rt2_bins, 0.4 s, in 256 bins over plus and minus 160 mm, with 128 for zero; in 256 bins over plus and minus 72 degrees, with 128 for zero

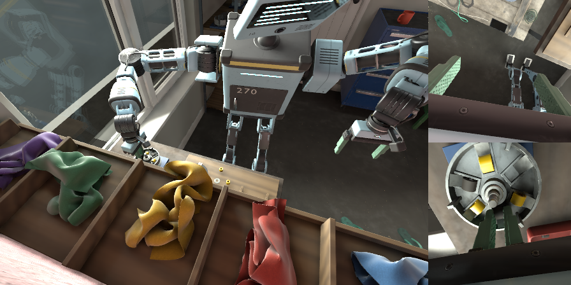R 426 -502 902, 0 0 -100, 99 -15 0, 13. L 432 340 1122, 0 0 -100, 0 -100 0, 110. Base. Camera 940 -54 1685, -63 -12 -76, -18 98 -1

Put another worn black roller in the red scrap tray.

0 128 127 158 128 128 128 231 128 128 128 128 128 128 0 128 128 128
